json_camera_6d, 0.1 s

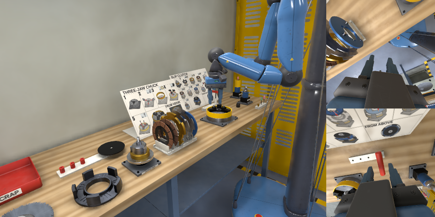R 407 -161 1563, 6 94 33, 75 -26 61, 44. L 260 -36 1018, 6 94 33, 100 -4 -7, 38. Base. Camera 533, -7 -94 -33
{"right": {"position": [0.407, -0.161, 1.563], "rotation": [-0.659, -0.205, 0.724, 0.750, -0.261, 0.608], "gripper": 0.044}, "left": {"position": [0.260, -0.036, 1.018], "rotation": [0.050, -0.331, 0.942, 0.997, -0.042, -0.068], "gripper": 0.038}, "base": [0.000, 0.000, 0.000]}

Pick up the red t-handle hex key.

{"right": {"position": [0.408, -0.148, 1.571], "rotation": [-0.659, -0.205, 0.724, 0.750, -0.261, 0.608], "gripper": 0.044}, "left": {"position": [0.260, -0.036, 1.018], "rotation": [0.050, -0.331, 0.942, 0.997, -0.042, -0.068], "gripper": 0.038}, "base": [0.000, 0.000, 0.000]}
